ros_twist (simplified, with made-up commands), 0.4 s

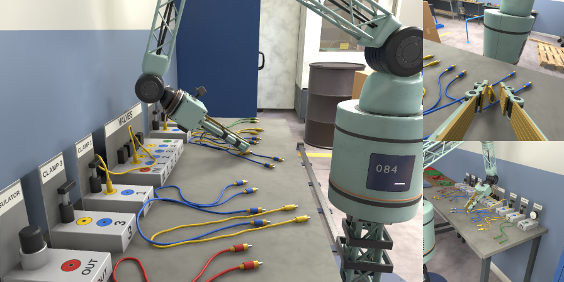R 101 -457 894, -26 78 -57, 95 31 -1, 29. Camera 1160 -372 1249, -94 -16 -31, -17 99 -1

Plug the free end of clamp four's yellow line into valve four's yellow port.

twist: {linear: {x: -0.001, y: 0.002, z: -0.016}, angular: {x: 0.00, y: 0.00, z: 0.00}}
gripper: {position: 0.029}
